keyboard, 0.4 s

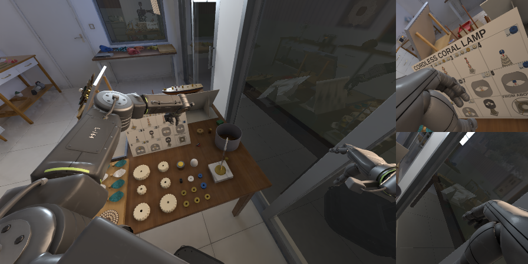R 407 344 211, 11 94 32, 33 -34 88, 81, tips 13 -10 103, 18 89 104, 3 90 105, -11 90 102, -24 88 86. L -144 505 601, 0 100 0, 77 0 -64, 25, tips 13 -20 104, 20 -58 105, 6 -58 105, -8 -34 55, -18 -34 49. Base. Camera 1512, 0 69 72, 100 0 0

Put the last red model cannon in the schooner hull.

L> x1 B 37 -27 -7.0
